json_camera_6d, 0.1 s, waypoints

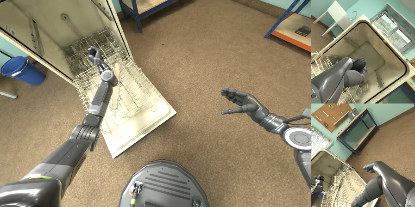R 293 -12 440, -90 -12 42, 33 -81 49, 96, tips 15 -12 123, 21 106 124, 4 106 125, -13 107 122, -28 104 102. L -330 -325 612, 9 -93 34, 100 8 -6, 0, tips 35 -73 98, 19 -41 68, 4 -38 66, -10 -37 59, -21 -30 64. Camera 800, -11 -41 -91
{"right": {"position": [0.293, -0.012, 0.440], "rotation": [-0.282, -0.579, -0.765, 0.332, -0.807, 0.489], "gripper": 0.096, "thumb": [0.015, -0.012, 0.123], "index": [0.021, 0.106, 0.124], "middle": [0.004, 0.106, 0.125], "ring": [-0.013, 0.107, 0.122], "little": [-0.028, 0.104, 0.102]}, "left": {"position": [-0.330, -0.325, 0.612], "rotation": [-0.027, -0.348, -0.937, 0.996, 0.075, -0.057], "gripper": 0.000, "thumb": [0.035, -0.073, 0.098], "index": [0.019, -0.041, 0.068], "middle": [0.004, -0.038, 0.066], "ring": [-0.010, -0.037, 0.059], "little": [-0.021, -0.030, 0.064]}}

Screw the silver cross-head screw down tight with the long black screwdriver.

{"right": {"position": [0.293, -0.012, 0.440], "rotation": [-0.290, -0.584, -0.759, 0.335, -0.804, 0.491], "gripper": 0.096, "thumb": [0.015, -0.012, 0.123], "index": [0.021, 0.106, 0.124], "middle": [0.004, 0.106, 0.125], "ring": [-0.013, 0.107, 0.122], "little": [-0.028, 0.104, 0.102]}, "left": {"position": [-0.360, -0.319, 0.618], "rotation": [-0.005, -0.385, -0.923, 0.937, -0.324, 0.131], "gripper": 0.000, "thumb": [0.033, -0.083, 0.087], "index": [0.023, -0.041, 0.061], "middle": [0.008, -0.042, 0.064], "ring": [-0.010, -0.040, 0.058], "little": [-0.020, -0.030, 0.064]}}
